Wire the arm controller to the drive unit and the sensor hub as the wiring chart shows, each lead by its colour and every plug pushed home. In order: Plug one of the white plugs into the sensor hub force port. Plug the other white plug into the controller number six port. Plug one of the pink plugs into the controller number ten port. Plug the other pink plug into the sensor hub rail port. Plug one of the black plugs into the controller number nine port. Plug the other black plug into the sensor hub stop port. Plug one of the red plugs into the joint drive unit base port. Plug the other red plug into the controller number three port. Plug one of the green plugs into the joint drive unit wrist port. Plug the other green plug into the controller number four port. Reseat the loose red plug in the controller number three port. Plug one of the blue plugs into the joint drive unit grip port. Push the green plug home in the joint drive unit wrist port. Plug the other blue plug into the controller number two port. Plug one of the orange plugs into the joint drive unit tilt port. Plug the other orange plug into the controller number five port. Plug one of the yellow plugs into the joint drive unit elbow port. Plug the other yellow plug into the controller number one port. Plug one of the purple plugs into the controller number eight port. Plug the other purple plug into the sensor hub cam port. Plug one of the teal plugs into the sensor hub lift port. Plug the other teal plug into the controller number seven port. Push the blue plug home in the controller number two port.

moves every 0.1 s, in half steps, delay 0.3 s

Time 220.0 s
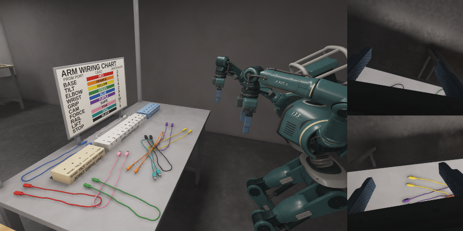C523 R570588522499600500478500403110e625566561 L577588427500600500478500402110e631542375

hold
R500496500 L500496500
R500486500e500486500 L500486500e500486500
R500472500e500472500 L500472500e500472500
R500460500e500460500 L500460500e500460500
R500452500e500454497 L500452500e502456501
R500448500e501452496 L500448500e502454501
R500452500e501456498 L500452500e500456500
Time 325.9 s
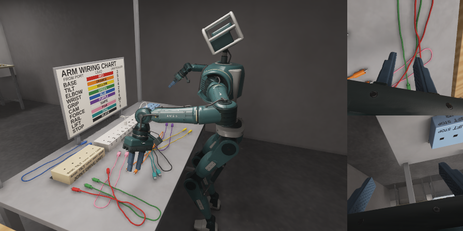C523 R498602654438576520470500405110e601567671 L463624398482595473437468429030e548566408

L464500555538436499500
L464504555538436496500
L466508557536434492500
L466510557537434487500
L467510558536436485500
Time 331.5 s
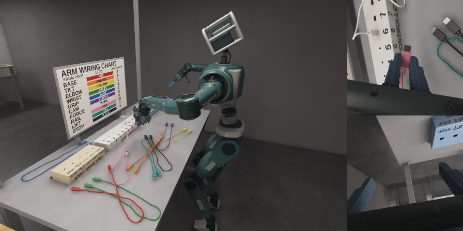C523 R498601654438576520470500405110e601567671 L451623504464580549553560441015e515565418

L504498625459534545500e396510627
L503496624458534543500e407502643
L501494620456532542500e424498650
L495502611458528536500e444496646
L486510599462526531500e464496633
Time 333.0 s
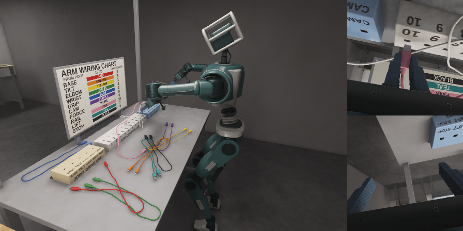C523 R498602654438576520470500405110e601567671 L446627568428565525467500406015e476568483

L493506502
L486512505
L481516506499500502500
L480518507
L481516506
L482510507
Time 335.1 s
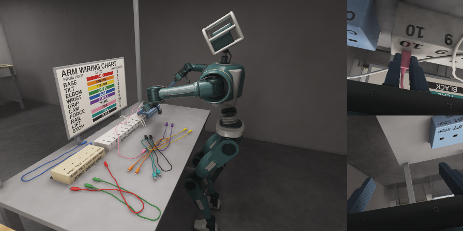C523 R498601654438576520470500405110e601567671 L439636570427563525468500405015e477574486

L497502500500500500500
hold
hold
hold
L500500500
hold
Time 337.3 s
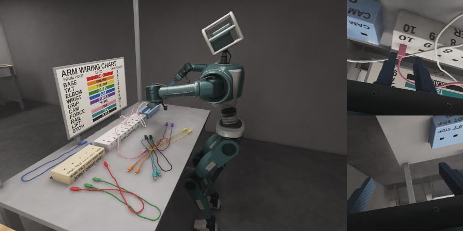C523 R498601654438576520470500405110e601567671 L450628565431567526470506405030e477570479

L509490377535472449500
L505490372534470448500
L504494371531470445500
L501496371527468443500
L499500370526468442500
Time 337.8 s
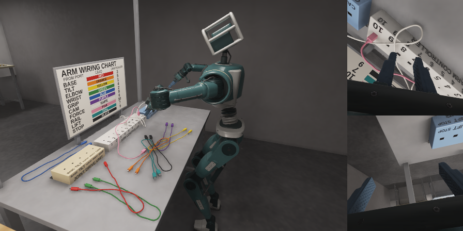C523 R498601654438576520470500405110e601567671 L457621536455582536502541409030e487566446

L503506368523468442500
L506512365520466443500
L508516369516466442500
L510522373512468440500
L508526382510470440500
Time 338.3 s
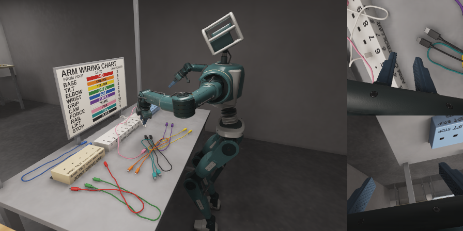C523 R498601654438576520470500405110e602567671 L458621501487587547550547427030e512564420

L508530392507472443500
L509538414504476451500
L510542440503482460500
L508542466500488470500e473506513
L506534482500492480500
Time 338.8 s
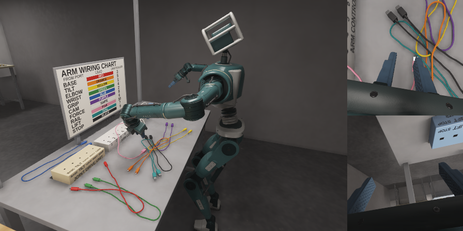C523 R498601654438576520470500405110e601567671 L460627470516581556585517450030e520564415

L502518494499496492500
hold
L500500500
hold
L499504502
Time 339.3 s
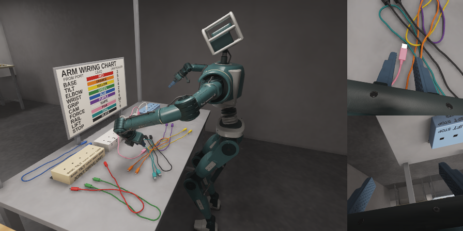C523 R498601654438576520470500405110e601567671 L461635463527576559591500458030e515566418

L502522507
L506542515
L510552520
L510552520501498498500
L508540516
L504528511
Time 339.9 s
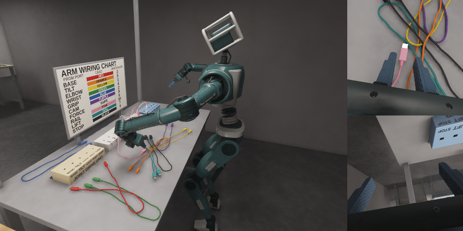C523 R498601654438576520470500405110e601567671 L461638464527576559591500458030e514567419

hold
L502504501
L500500500499500502470
hold
hold
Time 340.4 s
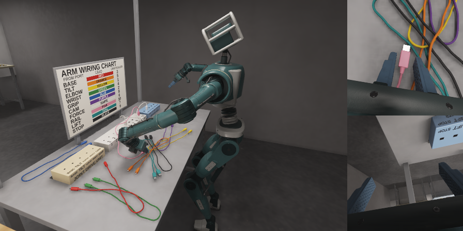C523 R498601654438576520470500405110e601567671 L463649468527576559591499459030e512570420

hold
hold
hold
L501484498
L500468497499502502500
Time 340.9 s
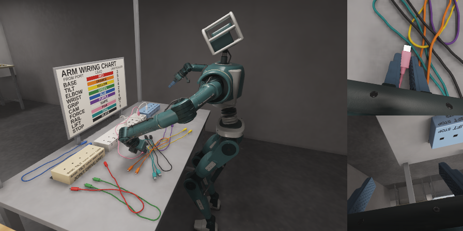C523 R498601654438576520470500405110e601567671 L463649468527576559591500459015e512570420

L499452502499502504500
L502442511501504508500
L509434532502508514500
L517428555500510520500
L524426578498512526500
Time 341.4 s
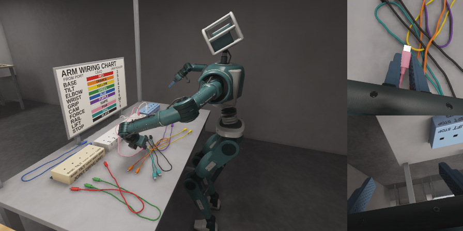C523 R498601654438576520470500405110e601567671 L463642468526577558591502458015e514568419

L528426593497514530500
L531426600498516533500
L529426601498516533500
L532426601499518532500
L533428599497518530500
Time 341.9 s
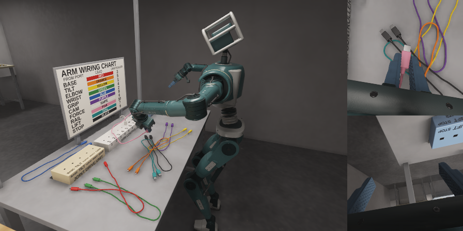C523 R498601654438576520470500405110e601567671 L469623486514582555583521448015e522564415

Re499500502 L533430599495518531500e452486524
L535430601493518532500
L533430604493518532500
L531434605492518531500
L528444610492518531500
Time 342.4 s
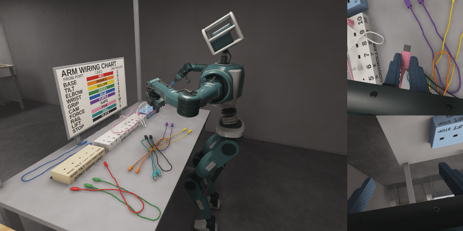C523 R498601654438576520470500405110e601567671 L478604513497586551564540435015e516562417

L527454615490516530500
L525462618490516530500e413442634
L525466621489518532500e429436646
L522470621489518532500e449438656
L522474621487518530500e468442658
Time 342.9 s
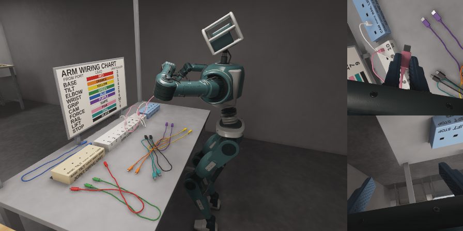C523 R498601654438576520470500405110e601567671 L486589541480587545540549423015e492553439

L521476620486518529500e488446658
L521476620486518529500e507450652
L519482616486518529500
L513492610483518530500
L497516592483516530500
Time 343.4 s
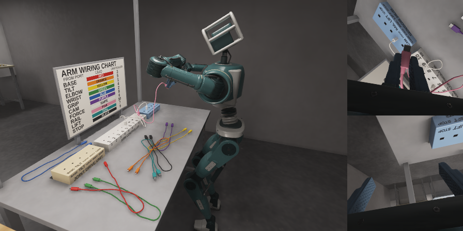C523 R498601654438576520470500405110e601567671 L492582573463584539513547413015e480537479

L477540575483516530500
L458570553481516529500e516520566
L444592538480516527500e509530552
L437604528480516527500e504542545
L435608521478514526500e503550542
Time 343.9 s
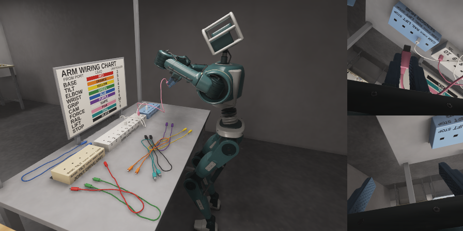C523 R498601654438576520470500405110e601567671 L491585598446577534489533406015e487531511

L436604520481514523500e505552541
L435596521482512521500e507556540
L433582520485508516500e506554532
L434568518489506512500e500562520
L446550512492504507500e494560505
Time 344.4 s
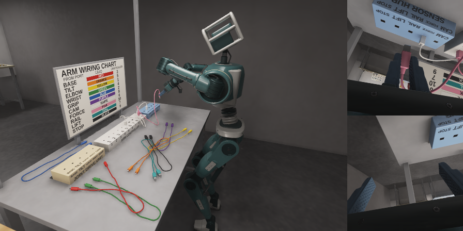C523 R498601654438576520470500405110e601567671 L475611605433569528472511405015e489542524

L460538507495502504500
L478520503
hold
L500502497
hold
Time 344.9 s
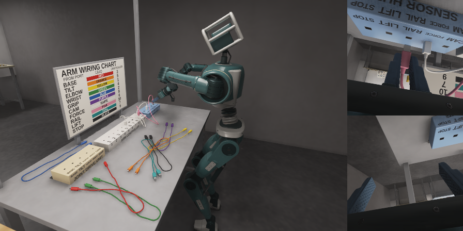C523 R498601654438576520470500405110e601567671 L462625610428564525468501405015e490556529

hold
hold
L490510500e495520494
L480520503e493536492
L472524504e495534496
L474522505
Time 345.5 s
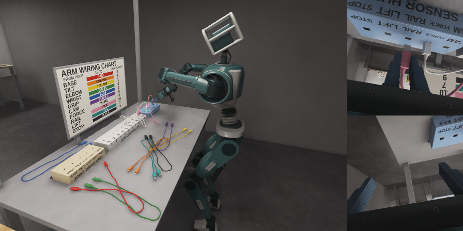C523 R498601654438576520470500405110e601567671 L462625610428565525468501405015e490557529

L478518506
L482512507
L486508505
L493506502
L497508500
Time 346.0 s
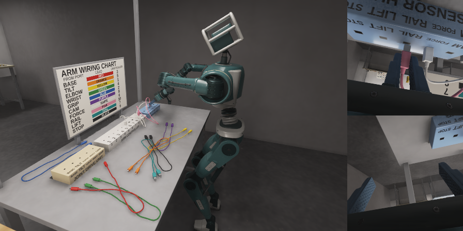C523 R498601654438576520470500405110e601567671 L456631611428565525468501405015e490564529

L500508500
L500508500
L496510502
L497514500
L497518500500500500500e501518498
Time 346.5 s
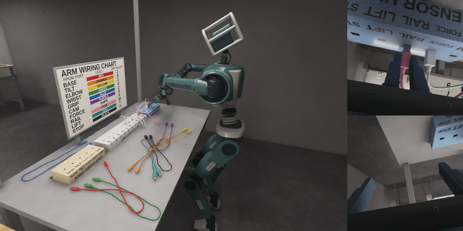C523 R498601654438576520470500405110e601567671 L454632612428565525468501405015e490566530

L497526500e501526496
L497534500e502530497
L497538500e503528500
L494542501e503526500
hold
